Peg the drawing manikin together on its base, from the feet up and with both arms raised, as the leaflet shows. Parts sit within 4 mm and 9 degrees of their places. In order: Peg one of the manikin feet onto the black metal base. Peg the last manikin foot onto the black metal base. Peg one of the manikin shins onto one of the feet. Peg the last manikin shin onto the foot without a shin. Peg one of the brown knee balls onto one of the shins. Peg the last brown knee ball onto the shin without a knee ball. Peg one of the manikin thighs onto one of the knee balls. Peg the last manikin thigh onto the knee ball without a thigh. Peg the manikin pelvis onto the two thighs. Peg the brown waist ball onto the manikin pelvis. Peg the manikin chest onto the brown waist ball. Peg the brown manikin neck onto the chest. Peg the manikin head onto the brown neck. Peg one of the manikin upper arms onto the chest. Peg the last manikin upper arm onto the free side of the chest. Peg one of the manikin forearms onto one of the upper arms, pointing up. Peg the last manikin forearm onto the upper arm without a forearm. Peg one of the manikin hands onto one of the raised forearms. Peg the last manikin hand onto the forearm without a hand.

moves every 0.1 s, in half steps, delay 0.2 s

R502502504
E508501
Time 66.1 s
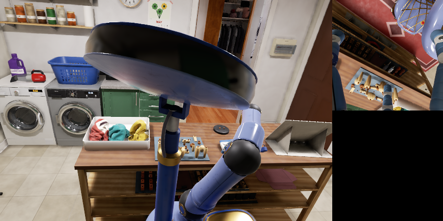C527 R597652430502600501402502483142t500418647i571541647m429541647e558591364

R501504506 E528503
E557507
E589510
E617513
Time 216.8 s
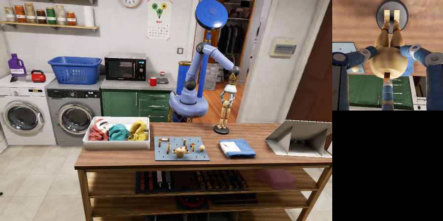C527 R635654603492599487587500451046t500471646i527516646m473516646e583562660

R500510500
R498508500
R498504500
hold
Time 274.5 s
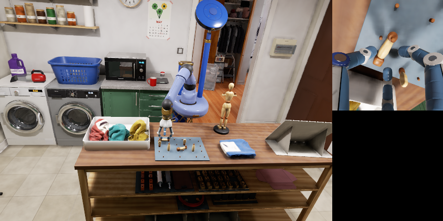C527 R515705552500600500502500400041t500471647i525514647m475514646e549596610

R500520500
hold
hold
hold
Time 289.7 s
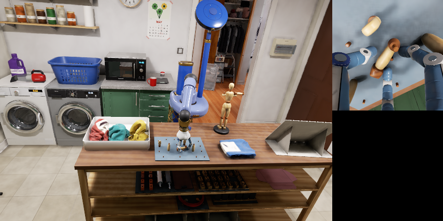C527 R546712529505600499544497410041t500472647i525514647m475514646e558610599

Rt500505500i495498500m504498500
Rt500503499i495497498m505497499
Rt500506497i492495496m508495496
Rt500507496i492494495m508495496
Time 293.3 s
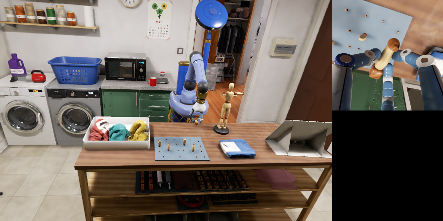C527 R571670554498600501599502484019t500479646i513508645m486509645e567574628

R534462533504466503500
R532462533504464501500
R530462532504464501500
R528462532502466502500
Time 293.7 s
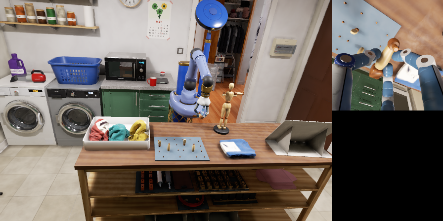C527 R578661562496600501599504511019t500479646i513508645m486509645e569570636

R532462533502466502500
R534460533504466501500
R532462529504466501500
R530462529504466501500
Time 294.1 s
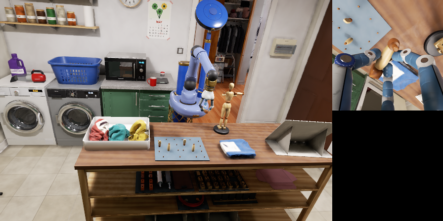C527 R585653569494600501593505538020t500479646i513508645m486509645e570566644

R528462530504466503500
R530462532504466503500
R530462532504466501500
R530462531504466501500
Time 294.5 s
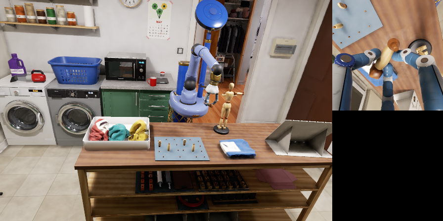C527 R592644576493600502579505561020t500479646i513508645m486509645e572564650

R528462532506466501500
R529462534506466501500
R529462534506466501500
R530462532504466501500
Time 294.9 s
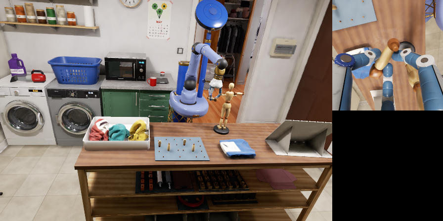C527 R599636583491600502560503580020t500479646i513508645m486509645e573562656

R532464531504466501500
R530462531506466501500
R528462530506466501500
R530464531506466501500
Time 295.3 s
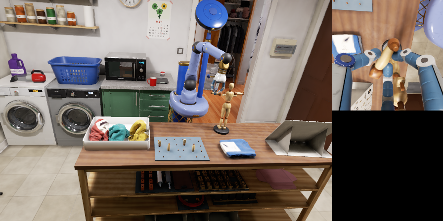C527 R606627590490599503537501593020t500479646i513508645m486509645e575561661

R530464531506466501500
R530472532506468501500
R528484532504472501500
R519512523502482500500
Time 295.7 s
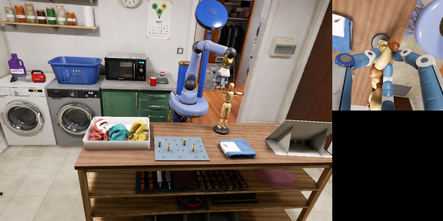C527 R613619597488599504511497599020t500479646i513508645m486509645e576561663

R509534511502492500500
R503536505
R500526502
R500514500
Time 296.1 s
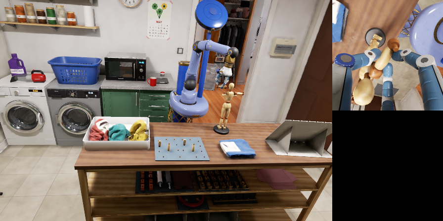C527 R617621603487599504496496600020t500479646i513508645m486509645e576561665

hold
hold
hold
R500500498
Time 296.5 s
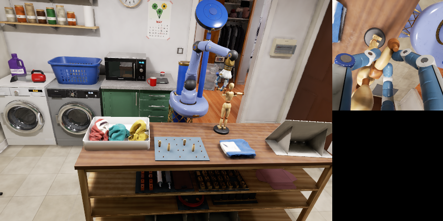C527 R617625603487599504496495600020t500479646i513508645m486509645e576561665

hold
R500502498
hold
hold
hold
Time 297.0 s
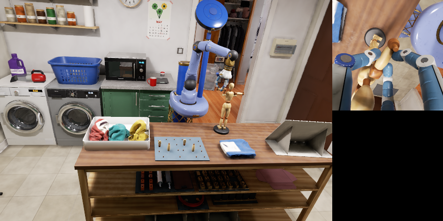C527 R617625602487599504496495600020t500479646i513508645m486509645e576561665

hold
R498502498502500500500
R498504498
R500506498
R500510500
R500512502
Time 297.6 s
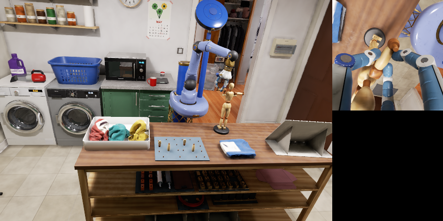C527 R617625602487599505496494600020t500479646i513508645m486509645e576561664

hold
R500500500
R500500500
hold
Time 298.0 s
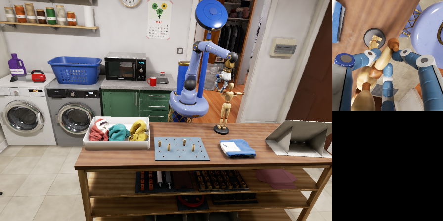C527 R617627602487599505496494600020t500479646i513508645m486509645e576561664

R500500500
R500506500500500502500
R500512500
R500516500
R500516500500500502500t500507497i501497499m500496499
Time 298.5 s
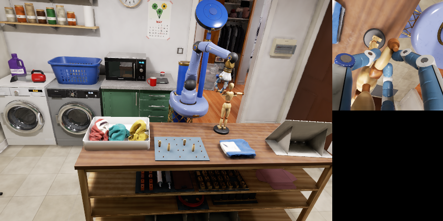C527 R617629602486599505496494600020t500479646i513508645m486509645e576561663

Rt500502499i500499500m500498500
R500502500t500499500i501500500m499500500
Rt500499500i501501500m499501500
Rt500499500i502501500m498501500
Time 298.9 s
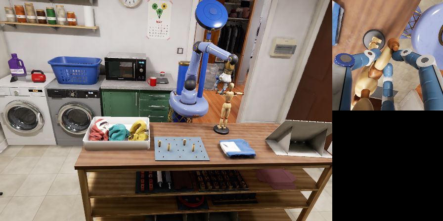C527 R617631602485599505496494600021t500478646i514509645m486509645e577561663

Rt500498500i503501500m497501500
Rt500495500i507503501m493503501
Ri507504501m493503501
Rt500498500i506503501
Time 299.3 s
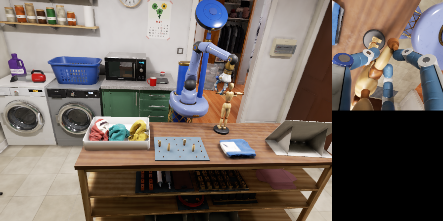C527 R617631602485599505496494600026t500476647i516510645m484510645e576561663

Rm497501501
hold
Ri501501500m499501500
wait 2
R500484500i501500500m499500500
R498466498
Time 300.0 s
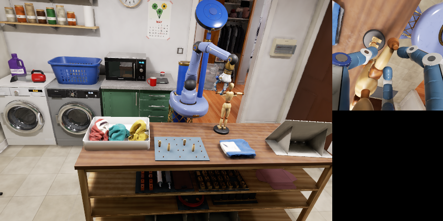C527 R617631602485599505496494600038t500473647i523514646m477514646e577561663

R498448498
R497436495500504500500
R484446486498514500500
R469464473496526499500t500503500i498499500m502499500
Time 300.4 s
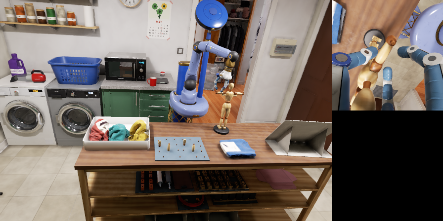C527 R617624602485599505496495600039t500473647i524514646m476514646e576561663

R458494466496532499500t500503499i498499499m502499499
R451522461496532501500t500506498i493496498m507496498
R449536458496534501500t500501500i500500501m500500501
R451538461494534499500t500502499i497498499m503498499
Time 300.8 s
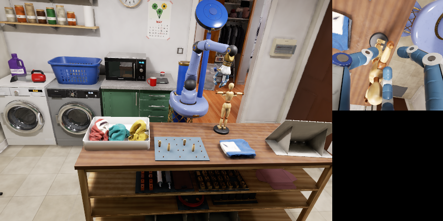C527 R611616597487599505513497599036t500475646i523513646m477513646e576561662

R451540463494534499500t500498501i501501501m499501501
R449540462494534501500
R449540460494534501500
R451540461494534499500
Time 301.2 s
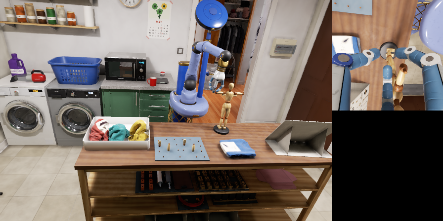C527 R600625588488599505539500592030t500477645i520511645m480511646e574561659

R449538460494534499500
R451536459494534499500
R449540458494534499500
R449542460494534499500
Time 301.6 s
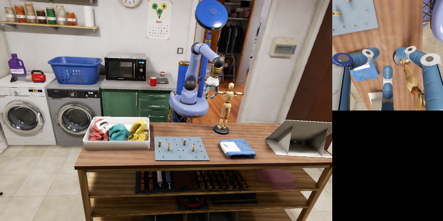C527 R589634579490599504562503579032t500476646i521512646m479512646e572563654

R449542460496534499500
R451540461496534499500
R451540461494534499500
R451538463494534499500
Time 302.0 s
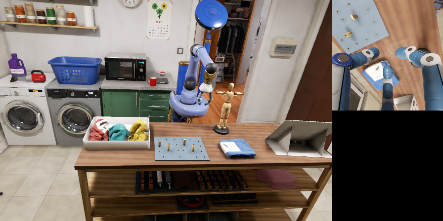C527 R577643570492600504580505559032t500476646i521512646m479512646e569565647

R451538463496534499500
R451540463496534499500
R449540460496536499500
R449540460496534499500
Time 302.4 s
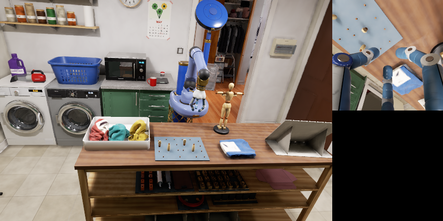C527 R566652562493600503593505536032t500476646i521512646m479512646e566569638

R449540458496534499500
R449538458496534499500
R449538460496534499500
R449540460496534499500
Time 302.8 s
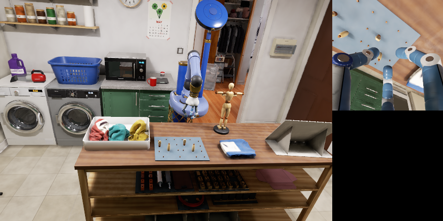C527 R555661553495600503599505509032t500476646i521512646m479512646e562575629

R449540458496534499500
R449540458496536499500
R451540459496536499500
R451538459496534497500
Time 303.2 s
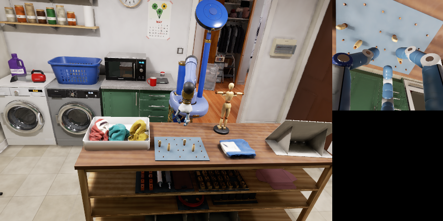C527 R543670544496600502598504483032t500476646i521512646m479512646e558583619

R451538459496534497500
R451540459498534500500
R455540461498532500500
R459540462496530497500
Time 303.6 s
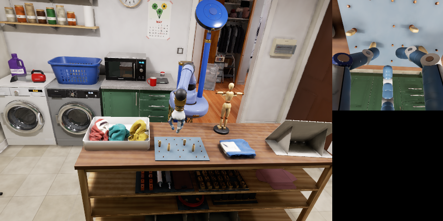C527 R532679534499600501590502457032t500476646i521512646m479512646e552595610

R468540471496522499500
R478542481498512500500
R491536491
R498526498500502500500
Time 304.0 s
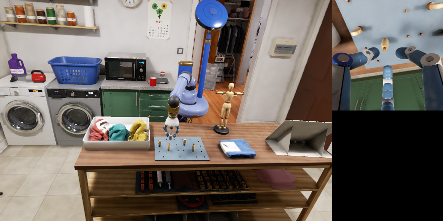C527 R523688527500600501578501438032t500476646i521512646m479512646e548609602

R500512500
hold
hold
hold
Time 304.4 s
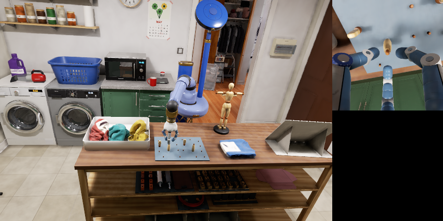C527 R522694525500600501577501436032t500476646i521512646m479512646e547614600

hold
R500514500
R500530500
R500546500
R502554500
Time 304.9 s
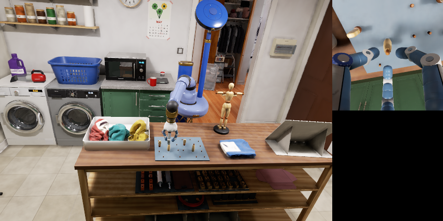C527 R522695525500600501577501436032t500476646i521512646m479512646e547614600

R502546500
R502528500
R500512502
hold
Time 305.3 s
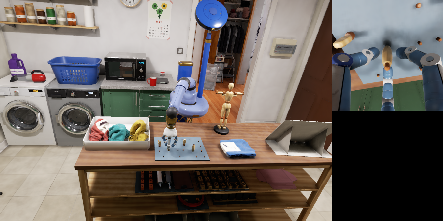C527 R522706525500600501577501436032t500476646i521512646m479512646e546619599

hold
Rt500502500i498499500m502499500
Rt500508500i494496500m506496500
Rt500502500i499499500m501499500
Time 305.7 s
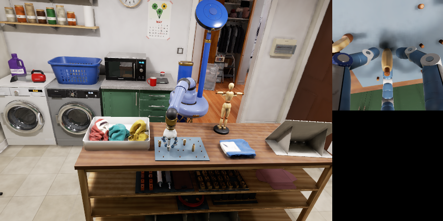C527 R522707526500600501577501436032t500476646i521512646m479512646e546619599

Rt500504499i495497498m506497498
Rt500503500i497498500m503498500
hold
Rt500503501i498499501m502499501
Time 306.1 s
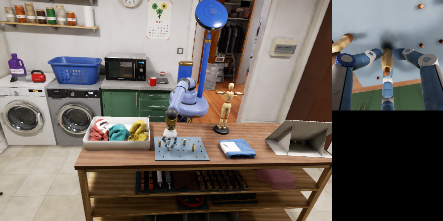C527 R522707525500600501577501436022t500481646i516510646m484510646e546619599

Rt500499500i500500501m500500501
Rt500503499i496498498m505497498
Rt500505498i494496497m507496497
Rt500504499i496498498m504497498
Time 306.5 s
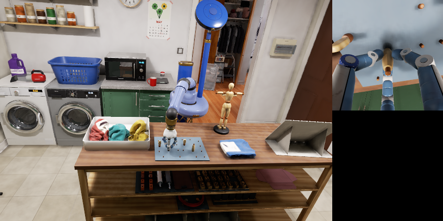C527 R522707525500600501577501436018t500483647i515508647m485509647e546619599

R500496500t500504499i496498498m504497498
R500492502t500504498i495497497m505497497
R500486502t500505498i494497497m506497497
R500482502
